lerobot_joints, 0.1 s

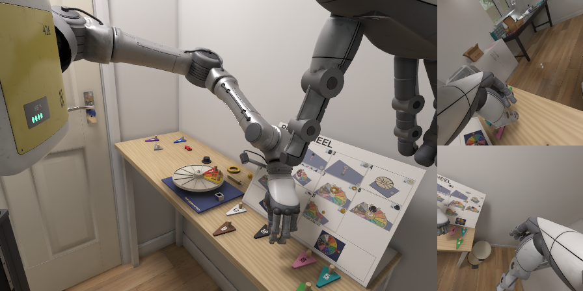R joints 46 83 -12 118 -101 91 -138, 515 -334 438, 0 0 -100, 100 0 0, 104, tips 9 -10 133, 25 112 135, 7 113 135, -11 113 131. L joints 73 35 -91 91 106 -32 -39, 601 -29 76, -1 -7 -100, 6 100 -7, 17, tips 16 -34 134, 26 -67 136, 7 -67 135, -11 -44 71. Torso joints 823. Base. Camera 359 -525 519, 17 91 -38, 99 -16 5
{"right_j1.pos": 45.6, "right_j2.pos": 83.1, "right_j3.pos": -11.9, "right_j4.pos": 118.3, "right_j5.pos": -101.3, "right_j6.pos": 90.7, "right_j7.pos": -137.8, "right_grip.pos": 100, "right_thumb_x.pos": 8.8, "right_thumb_y.pos": -9.9, "right_thumb_z.pos": 133.1, "right_index_x.pos": 24.9, "right_index_y.pos": 112.2, "right_index_z.pos": 134.9, "right_middle_x.pos": 6.5, "right_middle_y.pos": 112.7, "right_middle_z.pos": 135.3, "right_ring_x.pos": -11.4, "right_ring_y.pos": 113.1, "right_ring_z.pos": 131.3, "left_j1.pos": 73.5, "left_j2.pos": 34.8, "left_j3.pos": -90.6, "left_j4.pos": 90.7, "left_j5.pos": 106.0, "left_j6.pos": -31.8, "left_j7.pos": -39.0, "left_grip.pos": 16, "left_thumb_x.pos": 15.8, "left_thumb_y.pos": -33.9, "left_thumb_z.pos": 134.5, "left_index_x.pos": 25.8, "left_index_y.pos": -67.0, "left_index_z.pos": 135.8, "left_middle_x.pos": 6.8, "left_middle_y.pos": -67.1, "left_middle_z.pos": 135.3, "left_ring_x.pos": -10.7, "left_ring_y.pos": -43.6, "left_ring_z.pos": 71.4, "t1.pos": 822.9, "forward.pos": 0.0, "left.pos": 0.0, "turn_left.pos": 0.0}

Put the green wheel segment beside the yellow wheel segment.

{"right_j1.pos": 45.8, "right_j2.pos": 83.1, "right_j3.pos": -11.9, "right_j4.pos": 118.2, "right_j5.pos": -101.1, "right_j6.pos": 90.8, "right_j7.pos": -137.8, "right_grip.pos": 100, "right_thumb_x.pos": 8.8, "right_thumb_y.pos": -9.9, "right_thumb_z.pos": 133.1, "right_index_x.pos": 24.9, "right_index_y.pos": 112.2, "right_index_z.pos": 134.9, "right_middle_x.pos": 6.5, "right_middle_y.pos": 112.7, "right_middle_z.pos": 135.4, "right_ring_x.pos": -11.4, "right_ring_y.pos": 113.0, "right_ring_z.pos": 131.4, "left_j1.pos": 77.8, "left_j2.pos": 26.8, "left_j3.pos": -97.5, "left_j4.pos": 85.2, "left_j5.pos": 95.4, "left_j6.pos": -21.6, "left_j7.pos": -17.6, "left_grip.pos": 17, "left_thumb_x.pos": 15.6, "left_thumb_y.pos": -33.8, "left_thumb_z.pos": 134.5, "left_index_x.pos": 25.8, "left_index_y.pos": -66.6, "left_index_z.pos": 135.9, "left_middle_x.pos": 6.8, "left_middle_y.pos": -67.0, "left_middle_z.pos": 135.3, "left_ring_x.pos": -10.6, "left_ring_y.pos": -43.6, "left_ring_z.pos": 71.5, "t1.pos": 821.5, "forward.pos": 0.0, "left.pos": 0.0, "turn_left.pos": 0.0}
